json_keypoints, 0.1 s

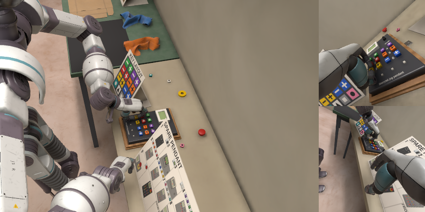R 309 -293 877, 4 5 -100, 58 81 6, 70, tips 21 13 153, 30 103 155, 6 104 155. L 440 63 825, 18 19 -97, -98 -6 -19, 4, tips 25 -39 134, 27 -71 136, 9 -56 79. Base. Camera 275 -1005 2094, 17 65 -74, 97 -24 1
{"right": {"points": [305.0, -299.2, 996.9, 283.5, -329.7, 874.3, 335.5, -256.6, 879.9], "thumb": [21.3, 13.1, 153.3], "index": [29.8, 103.3, 154.9], "middle": [5.8, 103.6, 154.5]}, "left": {"points": [418.3, 40.2, 940.4, 428.3, 62.0, 822.2, 451.6, 63.3, 826.8], "thumb": [24.8, -39.2, 133.5], "index": [27.0, -71.1, 135.9], "middle": [8.7, -55.6, 78.8]}, "base": [0.0, 0.0, 0.000]}

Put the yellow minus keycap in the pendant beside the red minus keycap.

{"right": {"points": [305.5, -299.3, 996.7, 283.9, -329.8, 874.1, 335.8, -256.6, 879.8], "thumb": [21.4, 12.8, 153.3], "index": [29.8, 103.5, 154.9], "middle": [5.8, 104.0, 154.5]}, "left": {"points": [418.6, 41.1, 940.4, 427.9, 63.0, 822.2, 451.8, 64.4, 826.8], "thumb": [24.9, -38.5, 133.5], "index": [27.2, -72.3, 136.0], "middle": [8.7, -54.6, 79.8]}}
